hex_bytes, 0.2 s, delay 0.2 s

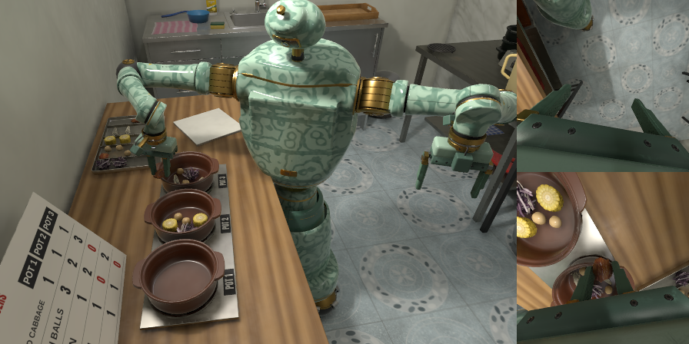R -312 669 904, -6 100 3, -98 -6 17, 33. L 435 540 657, 0 100 0, 96 0 -28, 110. Base. Camera 794, -1 60 80, 100 1 0

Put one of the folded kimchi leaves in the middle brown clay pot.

94562D83C7FA8007B2B69800800800800800800000800800800
